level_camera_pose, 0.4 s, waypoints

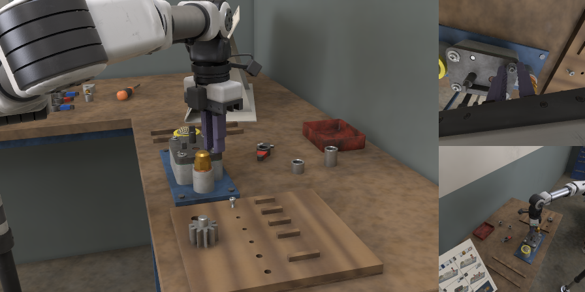R -19 304 799, 0 100 0, 64 0 -77, 18. Base. Camera 383, -1 36 93, 100 3 0
R495576450500600500564500423018 B500500500

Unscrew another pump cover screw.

R495576450500600500482500402018
